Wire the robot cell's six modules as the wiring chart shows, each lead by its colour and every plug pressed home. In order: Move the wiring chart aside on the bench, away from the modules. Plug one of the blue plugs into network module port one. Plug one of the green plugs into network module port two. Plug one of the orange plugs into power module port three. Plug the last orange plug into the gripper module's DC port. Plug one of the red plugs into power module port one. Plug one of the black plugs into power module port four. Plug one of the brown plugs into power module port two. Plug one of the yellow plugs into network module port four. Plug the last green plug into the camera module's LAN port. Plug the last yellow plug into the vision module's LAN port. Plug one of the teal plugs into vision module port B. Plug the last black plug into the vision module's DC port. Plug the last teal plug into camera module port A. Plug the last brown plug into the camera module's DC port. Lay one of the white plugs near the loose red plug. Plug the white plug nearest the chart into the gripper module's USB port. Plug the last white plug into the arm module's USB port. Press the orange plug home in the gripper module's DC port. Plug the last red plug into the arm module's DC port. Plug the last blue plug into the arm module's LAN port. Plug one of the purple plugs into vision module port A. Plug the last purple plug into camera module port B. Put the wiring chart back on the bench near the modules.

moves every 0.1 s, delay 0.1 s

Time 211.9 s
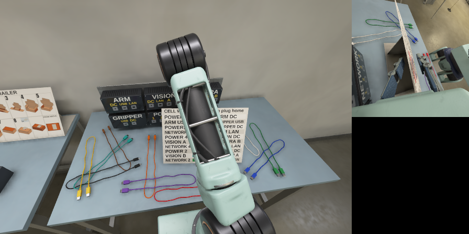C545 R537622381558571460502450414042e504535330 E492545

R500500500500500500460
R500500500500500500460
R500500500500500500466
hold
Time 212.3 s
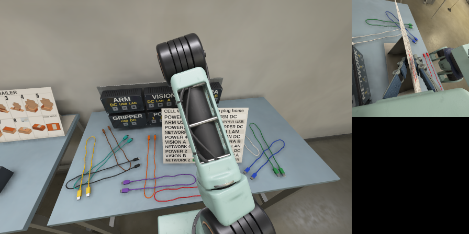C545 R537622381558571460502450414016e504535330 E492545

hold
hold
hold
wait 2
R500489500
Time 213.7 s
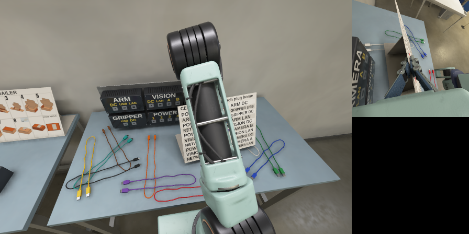C545 R557615391567571479526450417003e510529326 E492545

R541499521499484500500
R541499521499483501500
R541499521500483501500
R541499520500484500500
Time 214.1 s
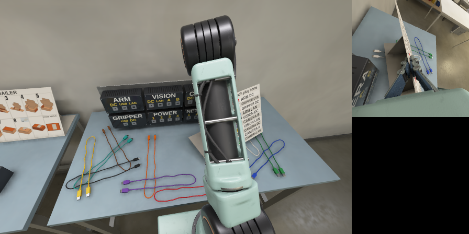C545 R575615400570571496546450427003e517526326 E492545

R539499521500484500500
R540500522500483500500
R541499521500483500500
R540499521499484500500
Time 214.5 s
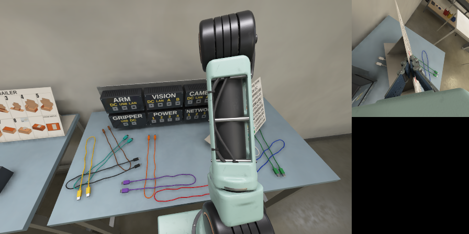C545 R593615410569571514563450441003e525525325 E492545

R539499521500484500500
R540500522500483500500
R540500521500483500500
R540500521500484500500
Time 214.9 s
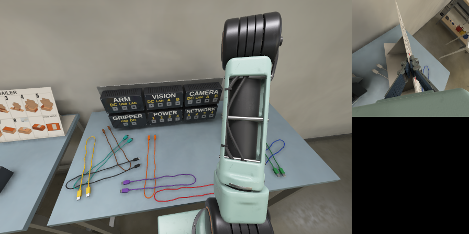C545 R611615420563571531576450459003e537525326 E492545

R539499522500483500500
R540499523500483500500
R539499522501484500500
R540498523501483500500
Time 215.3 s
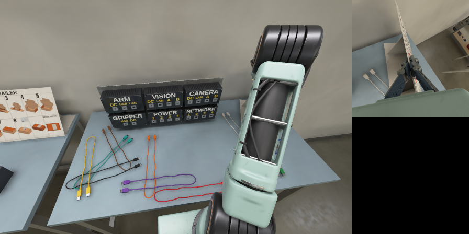C545 R628615429553572545584450481003e556530326 E492545

R539498523501483500500
R540498522502483500500
R539499521502484500500
R529506514502489499500
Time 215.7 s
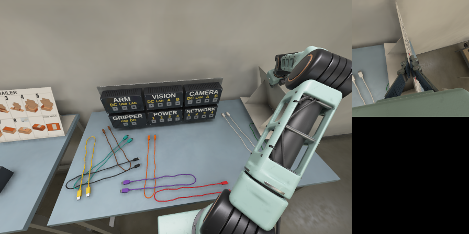C545 R645615439539572557587451504003e581543323 E492545

R515514508502494499500
R505517504
R501514501
R499509500
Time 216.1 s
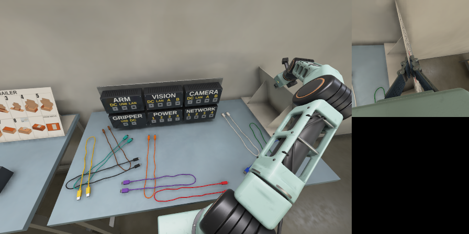C545 R654621444532571563586450512002e591556323 E492545

hold
hold
hold
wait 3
R499506500499500501516
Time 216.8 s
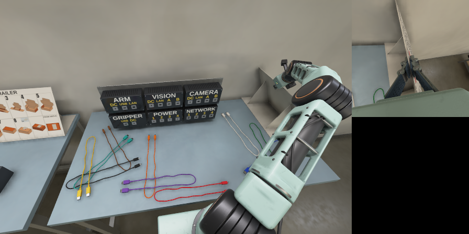C545 R654621444533570563585449512002e591556324 E492545

hold
hold
R500501500
hold
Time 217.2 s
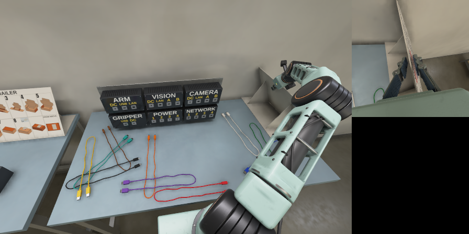C545 R654623444533571562586450512022e591557324 E492545

hold
R500500500500500500520
R499499500
R495492499
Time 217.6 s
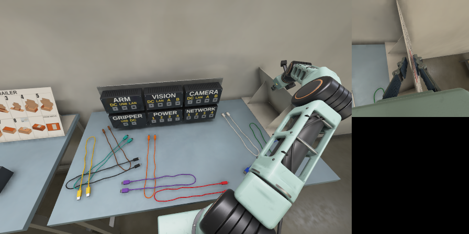C545 R654623444533571562586450512027e591557324 E492545

R489480499
R483468498
R480463497499499501500
R485467499497498502500
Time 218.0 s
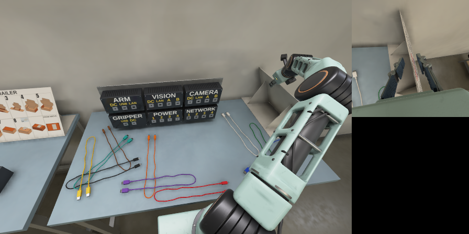C545 R648613443533571563586450512042e588550322 E492545

R495479500495496503500
R501489502493494504500
R504491501493494504500
R503490501494495504500
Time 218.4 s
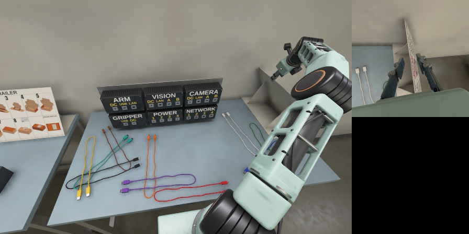C545 R646604443525577558587455522042e587551323 E492545

R502493500495496503500
R500499500e488538526
R499502500e495512510
Re499502503
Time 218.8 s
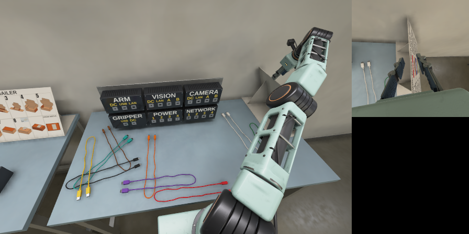C545 R646602442519582555587460529042e584568335 E492545

hold
hold
hold
hold
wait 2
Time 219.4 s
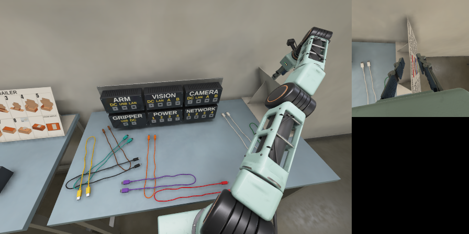C545 R646601443520581555587460529042e583568336 E492545

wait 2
R497501495500496501500e509473482
R492502490500492502500e514458470
R490500486500491502500e512468471
R487501488500491502497
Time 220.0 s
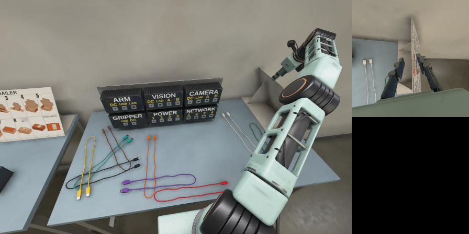C545 R644602440514582556585461535042e586559330 E492545

R480503481499485504500
R472503471499477506500
R468504464499472506500
R466505464498471506500
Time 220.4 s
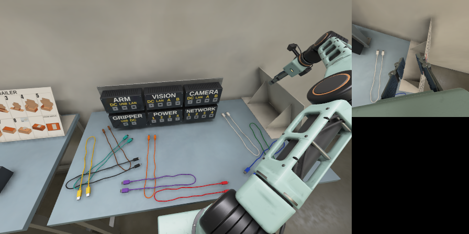C545 R635603430495583556575466557039e592550317 E492545

R465505465496471506500
R465506463495471506496
R466506463495471506500
R466505463495471506497
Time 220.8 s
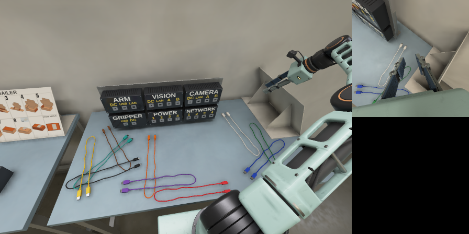C545 R620606414467584543545474585035e598548308 E492545

R466505464495471505500
R467506463494471504500
R466506462493471503500
R466506462493471503500
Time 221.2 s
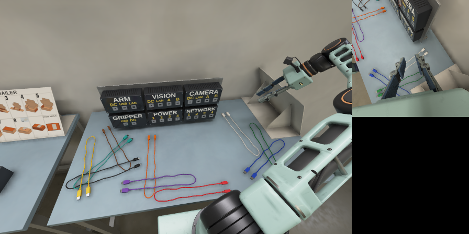C545 R605608398449584518507483598034e599550307 E492545

R466506462493471502500
R467506463493471501496
R467505462492470500500
R468505463492472500496
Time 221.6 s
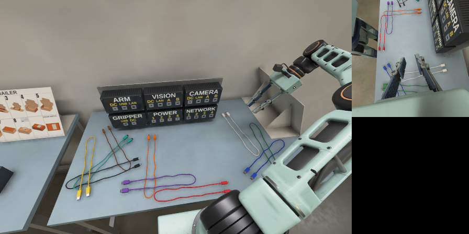C545 R591611381447584487464492593030e597547308 E492545

R473504469494477500500e494493501
R481503477496482499500e496495500
R490502487497490499500e497497502
hold
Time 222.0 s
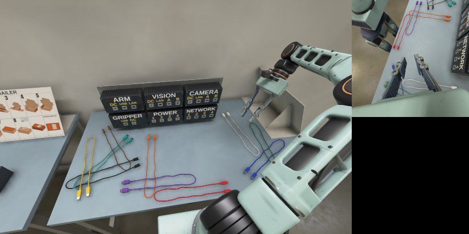C545 R580612369456582465437500578029e595543308 E492545

R500500500499499501500
hold
R500500500500500500500
hold
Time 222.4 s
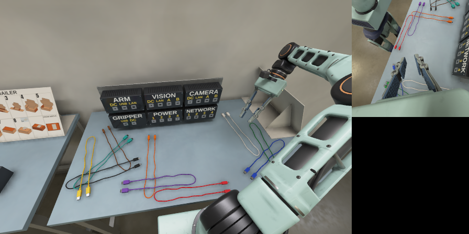C545 R580613368456582463436500577029e594543309 E492545

hold
hold
B498499500
B489494500
B477485500
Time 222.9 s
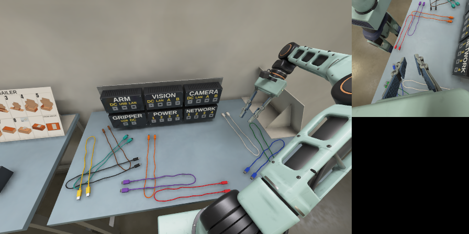C545 R580613368456582463436500577029e594543308 E492545

B466477500
B459473500
B457472500
B461475500
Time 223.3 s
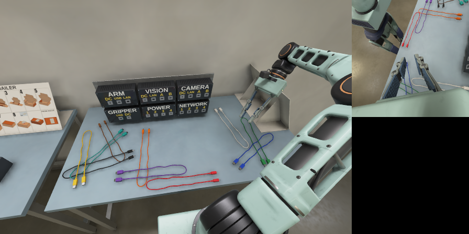C545 R580613368456582463436500577029e592543311 E492545

B471481500
B483489500
hold
hold
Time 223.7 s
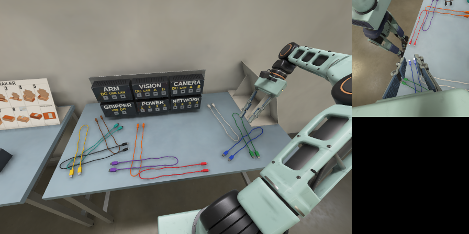C545 R580612368456582464436500577029e594543309 E492545

hold
hold
hold
hold
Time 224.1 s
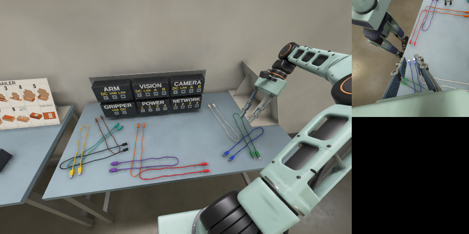C545 R580612368456582463436500577029e594543309 E492545

hold
R500502500
R500507500e500507500
R500514500e500515500
R500519500e500520500
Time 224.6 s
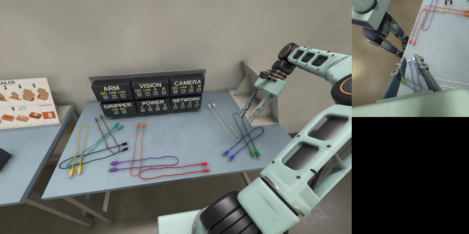C545 R580613368456582463436500577029e594542309 E492545

R500523500e500521500
R500526500e501522500
R500524500e501522500
R500521500e500521500
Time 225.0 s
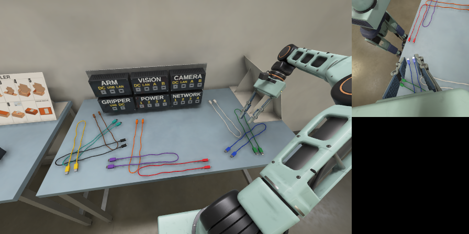C545 R580614368456582463436500577029e594543309 E492545

R500520500e500521500
R500520500e500520500
R500521500e500520500
R500520500e500520500
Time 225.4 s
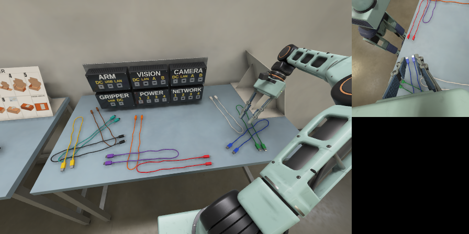C545 R580614368456582463436500577029e595543309 E492545

R500519500e500520500
R500519500e500520500
R500520500e500520500
R500519500e500519500
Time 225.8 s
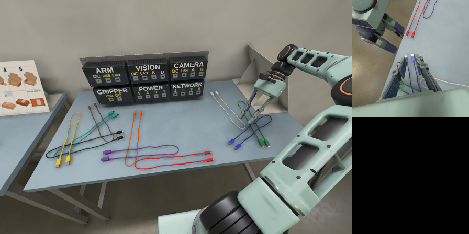C545 R580614368456582463436500577029e595543309 E492545

R500520500e500519500
R500519500e500519500
R500517500e499519500
R500511500e498516499
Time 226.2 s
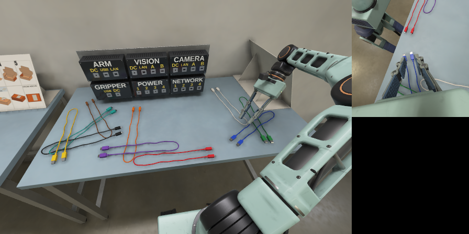C545 R580614368456582463436500577029e595543309 E492545

R500506500
R500501500
hold
hold
